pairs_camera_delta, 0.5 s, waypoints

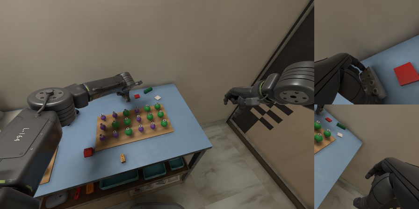R 270 13 442, 1 70 72, -17 -70 69, 30, tips 13 10 105, 12 69 105, 5 36 63, -8 34 55, -18 33 50. L -197 -47 752, 0 69 72, 63 56 -54, 40, tips 12 -2 105, 13 -73 105, 5 -37 55, -8 -34 50, -18 -33 45. Base. Head 0 46. Camera 525, 0 -70 -72

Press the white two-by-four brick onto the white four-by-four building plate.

R: position x=+0 y=+0 z=+0 grip=+1 thumb thumb_x=+0 thumb_y=+0 thumb_z=+0 index index_x=+0 index_y=+0 index_z=+0 middle middle_x=+0 middle_y=+0 middle_z=+0 ring ring_x=+0 ring_y=+0 ring_z=-1 little little_x=+0 little_y=+0 little_z=+0 | L: position x=-27 y=-13 z=-32 rotation rx=-0.1 ry=+3.0 rz=+3.2 grip=-15 thumb thumb_x=+1 thumb_y=-23 thumb_z=-1 index index_x=+2 index_y=+21 index_z=-2 middle middle_x=+0 middle_y=-1 middle_z=-2 ring ring_x=+0 ring_y=-1 ring_z=-2 little little_x=+0 little_y=-1 little_z=-1
